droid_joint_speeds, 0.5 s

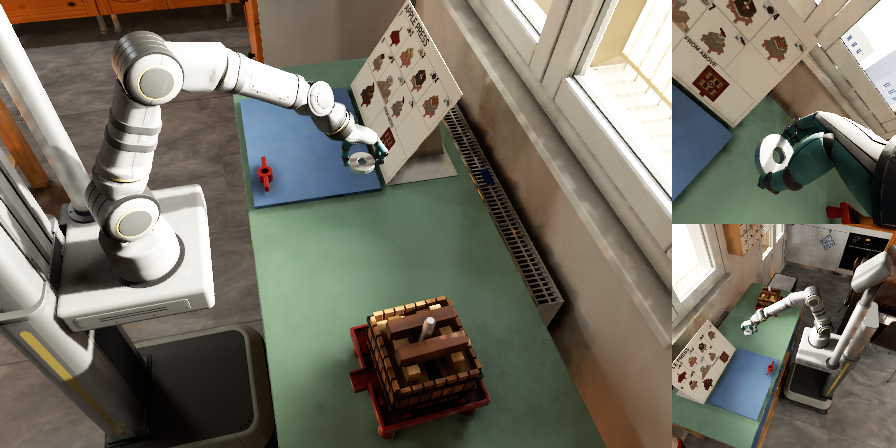R joints -25 18 -8 108 -30 22 48, 533 124 171, 0 0 -100, 100 -8 0, 51, tips 13 7 105, 18 71 105, 3 71 105. Torso joints 535. Base. Camera 289 -677 987, 14 61 -78, 98 -22 1

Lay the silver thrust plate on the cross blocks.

[0.44, -0.24, 0.11, 0.07, 0.43, 0.05, -0.69, 0.55, 0.000, 0.000, 0.000, 0.000, 0.000, 0.000, 0.000, 0.000, 0.000, 0.000, 0.000, 0.000, 0.000]
